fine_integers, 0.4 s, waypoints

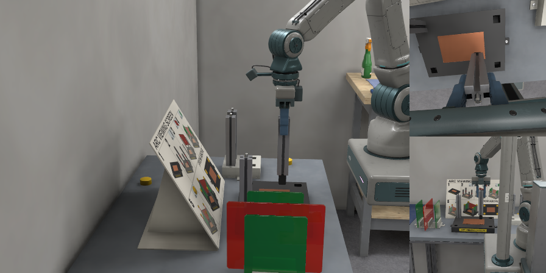R 408 238 224, 0 -1 -100, -4 -100 1, 30. Base. Camera 495 1586 619, 9 -95 -30, -100 -9 -2
40751,23822,22423,31353,-626,-45,2979,0,0,0

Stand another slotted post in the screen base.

36672,38991,21702,31393,-607,-31,0,5,0,0
